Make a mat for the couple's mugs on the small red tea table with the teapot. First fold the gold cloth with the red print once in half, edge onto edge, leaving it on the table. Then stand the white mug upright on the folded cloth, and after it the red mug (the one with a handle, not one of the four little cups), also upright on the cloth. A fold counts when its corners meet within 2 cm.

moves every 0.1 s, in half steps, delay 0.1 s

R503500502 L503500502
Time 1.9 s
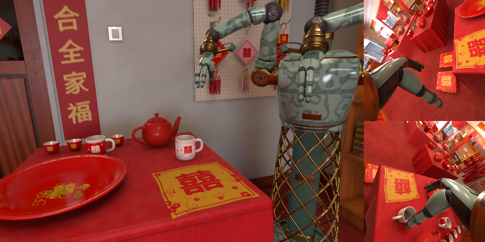C513 R526512450500600500451500413081t513490603i518589604m503590605e585453461 L582518392500600500549500587081t513510603i518411604m503411605e649465402

R503504502 L503504502
R502516501e497518498 L502516501e497520498
R503530499e497536496 L503532499e498538499
R503544499e497544496 L504544500e498546499
R502552501e495544497 L504552500e497546498
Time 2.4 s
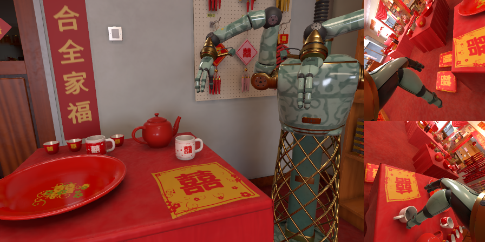C513 R526517450500600500451500413081t513490603i518589604m503590605e585457461 L582523392500600500549500587081t513510603i518411604m503411605e648469402

R503550502e494544499 L502552501e495546497
R503542502e497542498 L502542501e497544498
R503538502e497542496 L503538502e498542499
R503540502e497542496 L503540502e498544499
R503540499e497542498 L503542502e497544498
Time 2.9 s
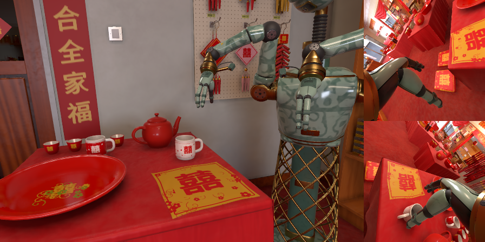C513 R526530451500600500451500413081t513490603i518589604m503590605e584469461 L582536392500600500549500587081t513510603i518411604m503411605e648481402

R503536499e498542499 L502536501e498542499
R502526501e501542498 L503526499e500540500
hold
L503502502
hold
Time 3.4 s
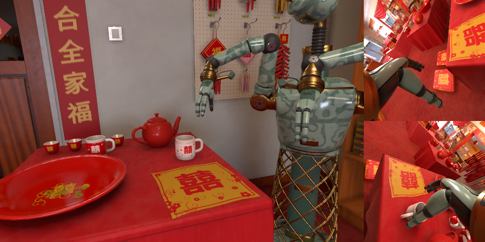C513 R525537450500600500451500413081t513490603i518589604m503590605e585479461 L582543392500600500549500587081t513510603i518411604m503411605e649490402

hold
hold
hold
Li499500500m500506500
Li498500500m500528495
Li496500500m501547477
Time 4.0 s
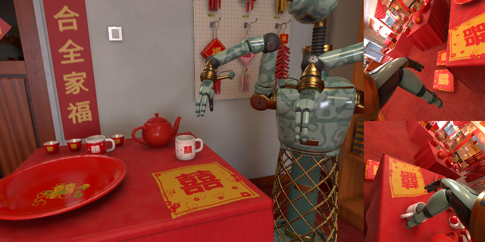C513 R525537450500600500451500413081t513490603i518589604m503590605e585478461 L582543392500600500549500587081t513510603i517411604m503414605e649490402

Li496500500m501544463
Lm503525466
hold
Lm500502493
Lm500500495
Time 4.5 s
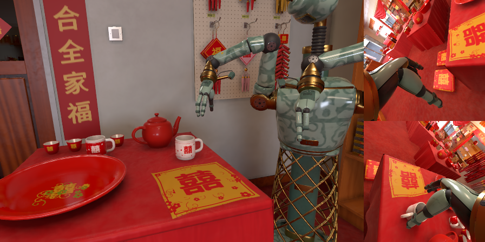C513 R525537450500600500451500413081t513490603i518589604m503590605e585478461 L582543392500600500549500587060t513511603i513412604m505463566e649490402

hold
Ri499500500m500494500
Ri497500500m500472495
Ri496500500m501453477
Ri496500500m502456463
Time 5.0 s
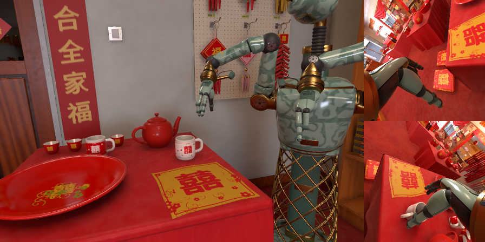C513 R525537450500600500451500413081t513490603i517589604m503580605e585478461 L582543392500600500549500587060t513511603i513412604m505463562e649490402

Rm503475466
hold
Rm500498493
Rm500499495
Rt500504501i500496501 Lt500496501i500504501
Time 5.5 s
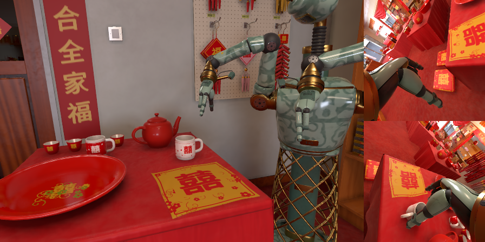C513 R525537450500600500451500413060t513489603i513588604m505537566e585478461 L582543392500600500549500587060t513511603i513412604m505463562e649490402

R500504496499498502500t500512501i500488501 L501502503497508501500t500488501i500512501
R497506489500494504500i500488501m500500499 L499504506493516501500i500512501
R494510483502492505500t500505501i500496500 L498508508490522501500t500495501i500504500
R492512477502490505500t500516500i500488500m500500498 L497510510488528500500t500484500i500512500m500501498
R490514474501490507500t500504500i500500499m500501500 L496510511488530500500t500496500i499500500m500501500
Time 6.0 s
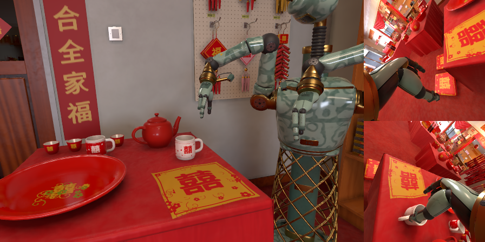C513 R524538448498600500454499411043t513500605i513576606m505536562e584479460 L581544393500600495558504581044t513500605i513424606m505463562e649490402

R489514475500490509500t501515500i501487500m500500499 L496510511487532502500t500485500i500513500m500500499
R489512475500488509500t500497499i500504499m500500501 L496510511487534502500t500503499i500497499m500500501
R490512474501488507500 L498512512486534501500t500492499i500506499m500500499
R490514474501490507500 L498512512486532501500t500504499i500495499m500500501
R489514475500490509500 L495510513487532502500t500505500i500495500
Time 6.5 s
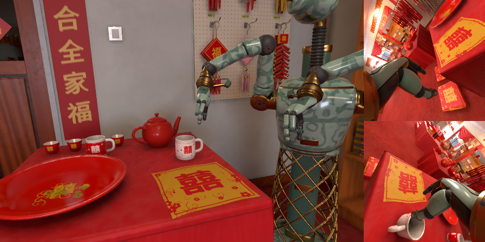C513 R520543440491600501465497406035t513507604i513573605m505536562e580480458 L579547396495598482582515556028t513489605i513432606m505464562e652491400

R489514475498488508500 L495510513488532500500i500494500
R490514474499488506500 L496512511487534499500
R490514474501490507500 L497512510486534501500
R490514474501490507500 L497512510487532502500
R489514475500488509500 L498510512487532502500
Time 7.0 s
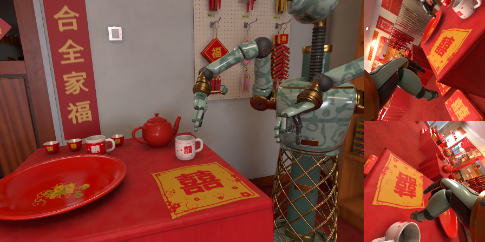C513 R516547432484599500475496403038t513505604i513574605m505536562e576482455 L577550399487595472595520526037t513495605i513426606m505463562e653492398

R489514475500488509500 L496510511487532502500
R489514475501490507500 L496512511487532499500
R487514474501490507500 L497512510487532499500
R489514475500488509500 L497510510487534502500
R490514474500488509500 L497512510487534502500
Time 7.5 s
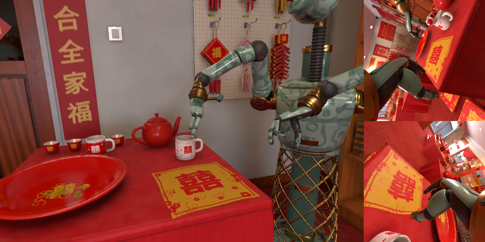C513 R511551425478597498486495401038t513505604i513574605m505536562e571485453 L575553401477591466597522492038t513495605i513426606m505463562e654495395

R490512474501490507500 L499512511486532501500
R490512474501490507500 L498512512486532501500e500516488
R489514475501488507500 L496512511487532502500e499514490
R489516475500488509500 L494512510488532500500e494510494
R488516473500488509500 L491512509487534499500
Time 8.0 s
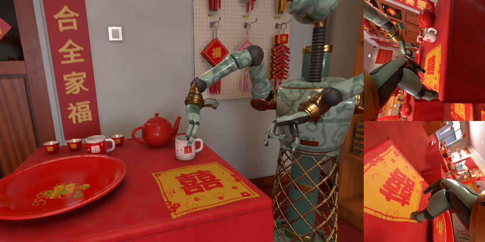C513 R507555418471596496497495400038t513505604i513574605m505536562e566489450 L573556404464586464589520460038t513495605i513426606m505463562e655498392

R487516470501488507500 L484514507486534501500
R485518469500488509500 L479516509486532501500
R483520465500486509500 L473518508487532502500
R480522461500486509500 L463520505487532502500
R480524459500484512500 L453524501486532501500
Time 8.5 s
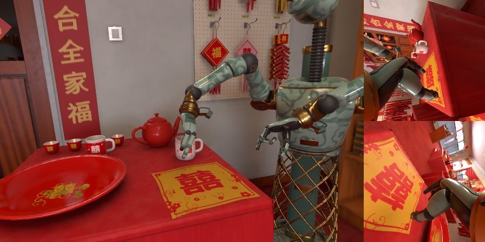C513 R503560409466594493509496400038t513505604i513574605m505536562e561496447 L567560406454582466574514434038t513495605i513426606m505463562e649500393

R478526453500482512500 L442528502486532501500
R477528448500482512500 L431530500487532502500
R475530447499482513500 L426530497487532502500
R476530450498484512500 L428528498487530502500
R482524462500486509500 L444522501490524501500
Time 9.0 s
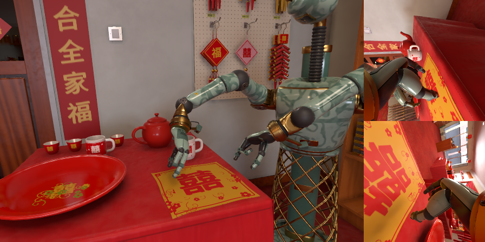C513 R494568394457589487527499404038t513505604i513574605m505536562e553509442 L547569405442577472547504412038t513495605i513426606m505463562e631507401

R490514474501490507500 L462516502493516501500
R498506487 L483506502
L499500502
L506500501499500502500
hold
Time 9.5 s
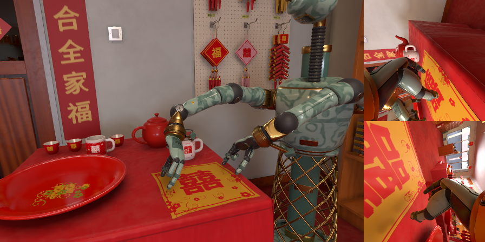C513 R491572389454588485532500405038t513505604i513574605m505536562e548520442 L539572405440576475538500407038t513495605i513426606m505463562e622517407

hold
hold
hold
R507498504 L508498502
L510496503
L510498503
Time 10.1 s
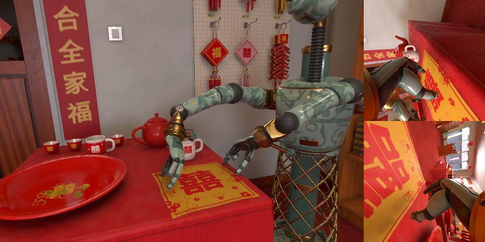C513 R491572389454588485532500405038t513505604i513574605m505536562e548520442 L539572405440576475538500407038t513495605i513426606m505463562e622517407

hold
hold
R508512507497500501500 L506514506502500501500e500522491
R509524509 L508526507e501530487
R508528507498498499500 L507530504e500534488
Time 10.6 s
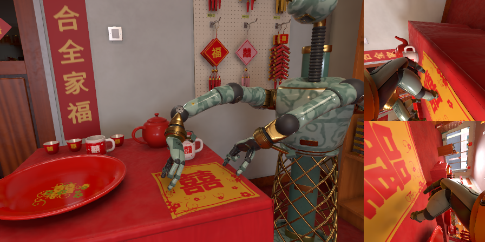C513 R491573389454587484532499405038t513505604i513574605m505536562e548520442 L539574406439576476538501407038t513495605i513426606m505463562e622518405

R508528507498498499500 L504530505502500501500
R506524506 L504526505
R506516506 L505518503
R507510504 L506510501
Lt503500500
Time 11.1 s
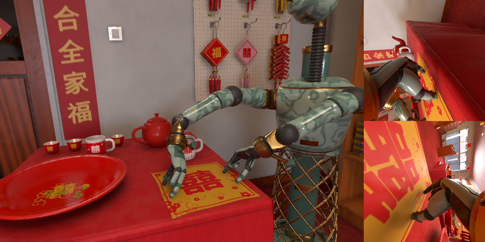C513 R492579390454587483533498406037t510505604i513574605m505536562e547523442 L540579407439575476538501408038t510495604i512426605m505463562e622524403

Lt504500500
Rt504499501 Lt505500500i502501500
Rt503506501i500495501 Lt506500500
Ri500494500 Li503501500
Rt503504500 Lt507500500
Ri501496500 Lt508500501
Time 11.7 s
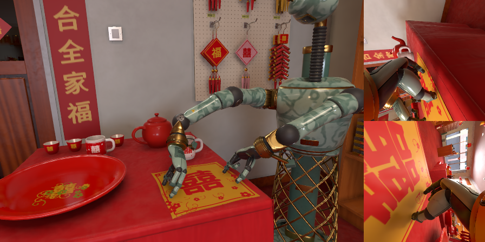C513 R492579390454587483533499406036t510506604i512572605m505536562e547523442 L540580407439575476538502408038t509495604i511425605m505463562e622524403

Ri501495500 Lt508500501i503502501
Rt503504500 L503508502t509500501
Rt503505500 Li503502501
Lt510500500
Rt503506500 Lt505498500i502504500
Lt503493500i501509500m500500498
Ri501499500 Lt503487500i501514500m500500497
Rt503507500i501493500 Lt504489500i502512500
Rt504522498i503479497m500500498 Lt504493500i502509500m500500497
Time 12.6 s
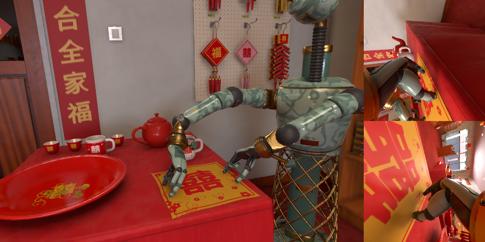C513 R492579390454587482533498406032t510508604i512569605m505536562e547524442 L540580407438575476538502408035t509493604i511428605m505463561e622525403

Rt506535492i505466491m500500497 Lt504495500m500500497
Rt506536489i506465488 Lt504497500i502505500
Rt504521492i503480492m500500497 Lt504498500i502504500m500500498
Rt501505499i500497500m500500497 Lm501500500
Rt501499502i499502503 Lt504499500m500500501
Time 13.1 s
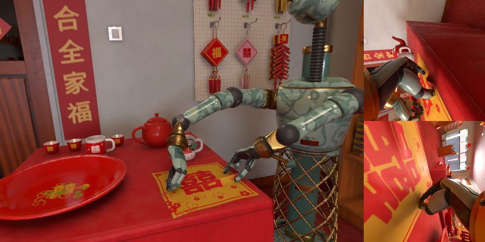C513 R492580390454587482533498406000t512535599i515542599m505537559e547524443 L540580407439575476538502408029t509489604i511431605m505463557e622524403

Rt500478505i497526506m500500504 Li502503500m500500502
Ri495532505 Lm500500502
Rt501480503i495535503m500500502 Lt504500500m500500502
Rt501486500i496527499m500500502 Lm500500502
Rt503488500i499509499
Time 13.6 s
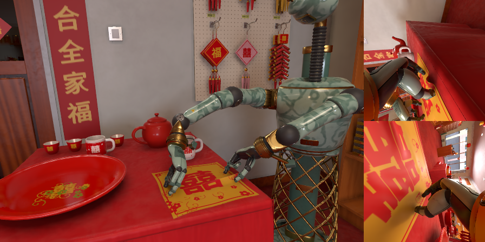C513 R492579390454587482533498406021t511519604i512568606m505536561e547524443 L540580407438575476538502408029t509489604i511431605m505463559e622525403

Rt504489500i502492500 Lt504496501i502507500
Rt504490501i502487501 Lt505484499i504519498m500500499
Rt505492501i502489501 Lt506471493i505531492m500500498
R500506504t506494501i501493500 Lt507463487i507538486m500500497
Ri501494500 Lt506470487i506533486
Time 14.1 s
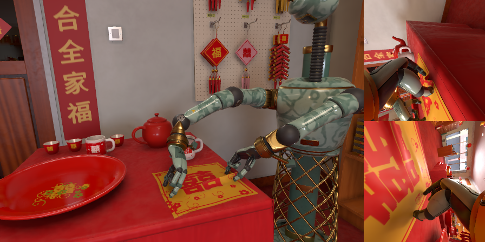C513 R492579389454587482533498406031t510510604i512569605m505536562e547524442 L540579407438575476538502408012t511477603i512441604m505463559e622524403

Rt506497501i501495500 Lt503481491i504521490m500500497
Rt507498501i501496500
Rt507499501 Lt504479489i505523488m500500497
Ri501498500 L501508498t504478488i505524487
Rt508500500 Lt504477488m500499498
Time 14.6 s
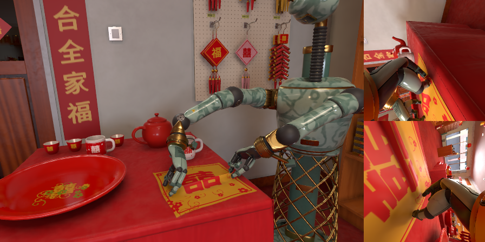C513 R492579389454587483533498406028t511510605i513564605m505536562e547524442 L540579407439575477538502407000t513466600i514454602m505463555e622524403

Lt504476488i505525486
Rt508500500i501499500 Lt504475487i505526485m500499499
Rt508501500
R501508503i501500500 Lt505474486i506527484
Rt509502500
Lt505473485i506528483
Rt508502500
Rt509503500
Lt505472484
Ri500499500 Li506528482
Rt509503500i499500500
hold
R502506501t510498500i500506500
R501494498501502498500t510493500i500509500
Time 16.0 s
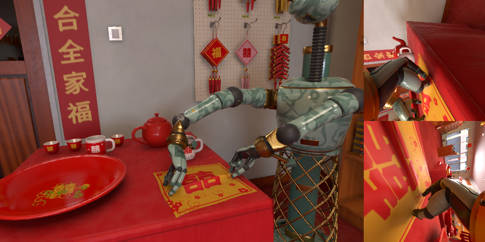C513 R492579390454587483533499406026t512512604i512565605m505536562e547524443 L540579407439575477538502407000t512466602i514455603m505462553e622524403

R501484498503502499500t509492500
R500484500t505492500i500504500
Rt495497500
R502496501t492500500
hold
